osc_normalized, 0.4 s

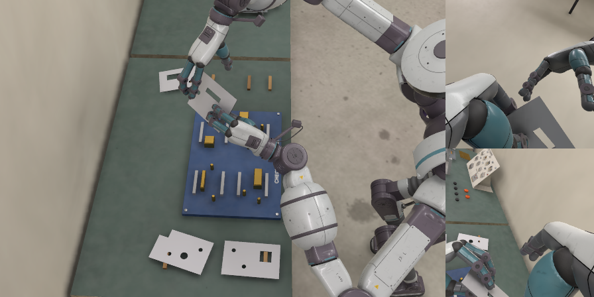R 802 60 1280, 0 -2 -100, 69 72 -1, 119, tips 21 -13 152, 30 129 154, 6 130 155. L 782 93 1182, 73 -68 -2, -53 -54 -65, 0, tips 22 -47 152, 30 -64 154, 6 -65 153. Base. Camera 652 1089 2342, 7 -60 -80, -100 -7 -4

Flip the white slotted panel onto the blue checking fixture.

[-0.038, -0.023, -0.121, -0.009, -0.014, -0.407, -1.00, 0.000, 0.000, 0.000, 0.000, 0.000, 0.000, 0.000, 0.000, 0.000, -0.002, -0.005, -0.153, -0.599, 0.822, -0.341, 1.00, 0.000, 0.000, 0.000, 0.000, 0.000, 0.000, 0.000, 0.000, 0.000, 0.000, 0.000, 0.000]
